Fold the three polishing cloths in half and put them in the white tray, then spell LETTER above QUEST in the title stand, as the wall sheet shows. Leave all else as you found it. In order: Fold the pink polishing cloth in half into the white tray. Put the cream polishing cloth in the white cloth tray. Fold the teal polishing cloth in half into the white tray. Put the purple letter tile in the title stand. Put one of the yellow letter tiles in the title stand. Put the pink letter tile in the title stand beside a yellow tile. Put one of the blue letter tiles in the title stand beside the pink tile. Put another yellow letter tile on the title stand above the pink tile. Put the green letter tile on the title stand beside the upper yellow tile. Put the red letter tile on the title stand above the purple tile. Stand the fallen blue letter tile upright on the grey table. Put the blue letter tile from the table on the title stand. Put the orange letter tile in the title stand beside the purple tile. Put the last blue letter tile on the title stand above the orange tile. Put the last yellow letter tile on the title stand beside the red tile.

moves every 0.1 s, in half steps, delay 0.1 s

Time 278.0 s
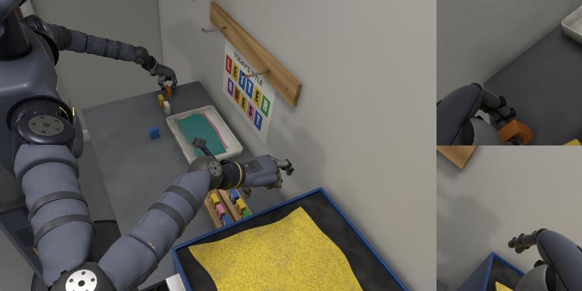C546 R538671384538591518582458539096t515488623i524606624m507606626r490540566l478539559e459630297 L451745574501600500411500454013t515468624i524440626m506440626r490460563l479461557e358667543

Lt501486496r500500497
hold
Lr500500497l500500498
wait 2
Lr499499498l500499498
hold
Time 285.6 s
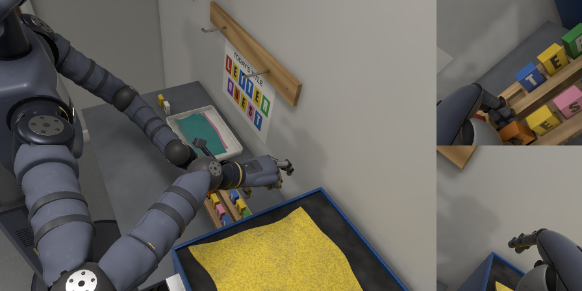C546 R538671384538591518582458539096t515488623i524606624m507606626r490540566l478539559e459630297 L503738430500600499408499460013t514469624i523441625m506441626r490458556l478458551e429689484

hold
hold
Lt502485496
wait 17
L500502500502496500500
L500504502502494500500e510492500
L500504500e514488505
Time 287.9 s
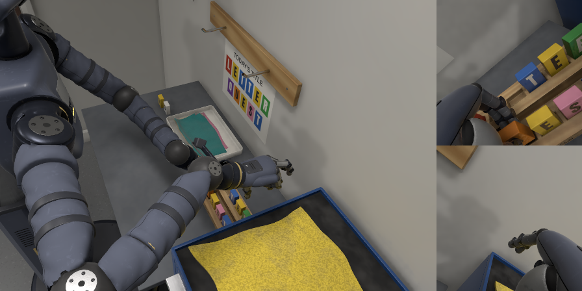C546 R538671384538591518582458539096t515488623i524606624m507606626r490540566l478539559e459630297 L503738430500600499409499459013t515469624i523441625m506441626r490458556l478458551e429689483

L500504502e510490506
L500506500e507490504
L498508500e507492504
L500508500e507492504
L500508502e507492504
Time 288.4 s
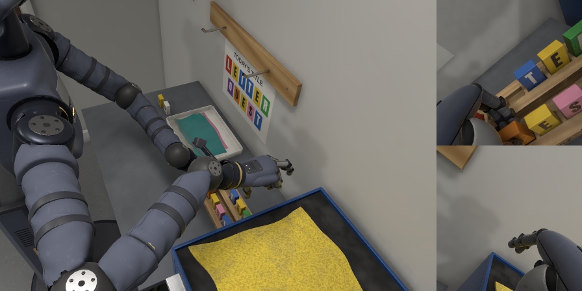C546 R538671384538591518582458539096t515488623i524606624m507606626r490540566l478539559e459630297 L503740430500600499410500457013t515469624i523441625m506441626r490458556l478458551e431686484

L500508500e504496501
L498510500
hold
hold
R500500500
